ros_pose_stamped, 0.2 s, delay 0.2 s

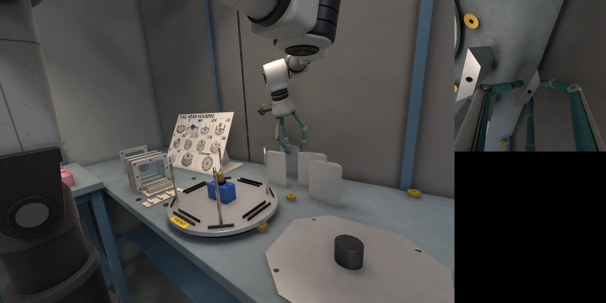R 752 -33 114, 27 -5 -96, 94 -19 27, 35, tips 0 -24 201, 20 12 200, -20 12 199. Base. Camera 19 -424 328, 67 70 -25, 70 -71 -10
pose: {position: {x: 0.7521, y: -0.0329, z: 0.1135}, orientation: {x: 0.766, y: 0.628, z: 0.088, w: 0.106}}
gripper: {position: 0.0346}
thumb: {thumb_x: 0.0000, thumb_y: -0.0242, thumb_z: 0.2013}
index: {index_x: 0.0203, index_y: 0.0119, index_z: 0.1996}
middle: {middle_x: -0.0203, middle_y: 0.0118, middle_z: 0.1994}
base: {forward: 0.0000, left: 0.0000, turn_left: 0.000}

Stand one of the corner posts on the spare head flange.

pose: {position: {x: 0.7519, y: -0.0329, z: 0.1137}, orientation: {x: 0.766, y: 0.628, z: 0.088, w: 0.106}}
gripper: {position: 0.0158}
thumb: {thumb_x: 0.0000, thumb_y: -0.0004, thumb_z: 0.1987}
index: {index_x: 0.0182, index_y: 0.0095, index_z: 0.1991}
middle: {middle_x: -0.0183, middle_y: 0.0094, middle_z: 0.1998}
base: {forward: 0.0000, left: -0.0002, turn_left: 0.000}
